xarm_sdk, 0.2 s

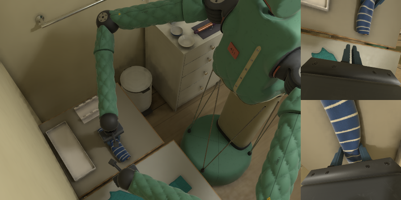R 721 -165 819, 1 0 -100, 100 1 1, 45. L 767 27 880, -9 -44 -89, -99 -1 10, 7. Base. Camera 908 455 2224, -29 -44 -85, -84 55 0
right.set_servo_cartesian([720.9, -165.3, 819.3, 179.6, 0.0, 90.8])
right.set_gripper_position(350)
left.set_servo_cartesian([767.0, 27.5, 879.6, 173.3, -25.9, -86.7])
left.set_gripper_position(57)
base.move(0.0, 0.0, 0.0)

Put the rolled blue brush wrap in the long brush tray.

right.set_servo_cartesian([721.0, -165.4, 822.8, 179.9, 0.4, 90.8])
right.set_gripper_position(327)
left.set_servo_cartesian([766.9, 27.7, 879.7, 173.4, -25.9, -86.7])
left.set_gripper_position(67)
base.move(0.0, 0.1, 0.0)
